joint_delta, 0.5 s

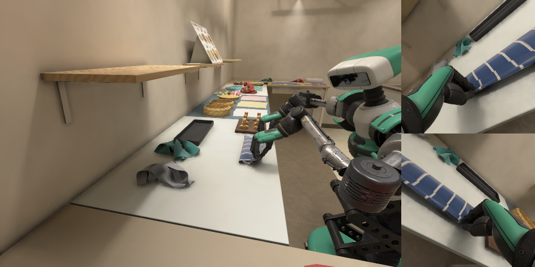R joints 108 60 -79 138 50 -86 77, 517 -130 30, 16 0 -99, 99 0 16, 0, tips 16 42 125, 25 51 126, 5 49 127, -12 47 121, -27 49 109. L joints 99 55 -70 133 46 -89 73, 538 123 31, 17 0 -99, -99 0 -17, 0, tips 16 -39 125, 26 -48 125, 4 -47 125, -13 -47 122, -28 -49 109. Torso joints 79. Base. Camera 552 956 406, 24 -91 -33, -97 -26 0

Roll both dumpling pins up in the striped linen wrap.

R499494506497537487499500t501524489i496487494m500492496r500501500l500501500 L499501506507529483501501t502476489i493513494m500504498r500500500l500500500
